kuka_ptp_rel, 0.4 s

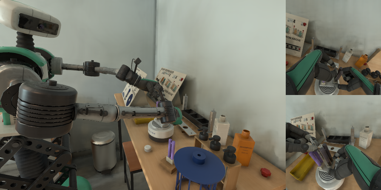R joints 90 73 -98 85 146 -33 -7, 583 -296 123, 1 77 -64, 100 -2 0, 15, tips 15 26 124, 15 68 125, 7 45 63, -10 42 56, -22 42 51. L joints 90 -3 -85 75 -149 57 -54, 584 -262 210, 22 -73 -64, -96 -29 0, 0, tips 15 -37 124, 16 -55 124, 7 -45 63, -10 -43 56, -22 -42 51. Torso joints 231. Camera 211 -812 442, 42 85 -31, 90 -44 0

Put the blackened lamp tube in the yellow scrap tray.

R: PTP_REL {A1 0.97, A2 0.26, A3 0.06, A4 0.52, A5 -1.32, A6 -0.40, A7 1.78}
R: GRIP(0.0)
L: PTP_REL {A1 0.00, A2 -0.03, A3 0.00, A4 -0.08, A5 0.02, A6 -0.04, A7 -0.03}
